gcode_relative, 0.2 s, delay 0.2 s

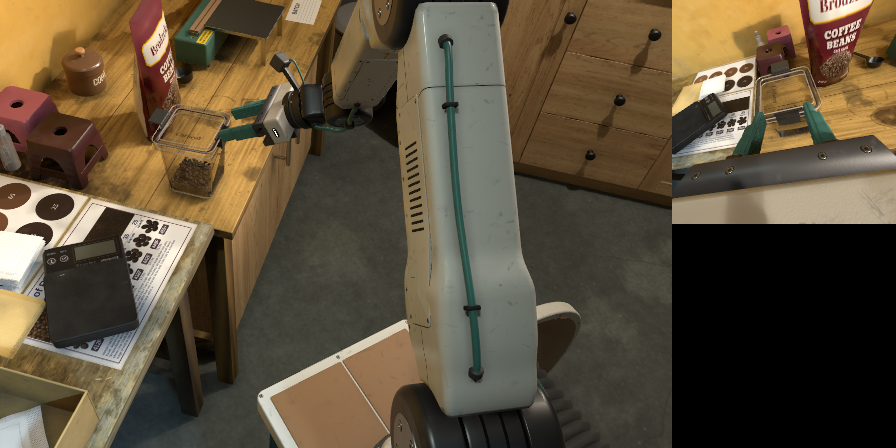R 150 -727 848, 63 -62 -48, -70 -71 -1, 53. Camera 507 71 1583, -40 -52 -75, -85 52 9

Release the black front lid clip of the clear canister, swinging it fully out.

G91 G1 X0.4 Y-1.1 Z-12.3 A-5.6 B-5.6 C0.4 S52.8
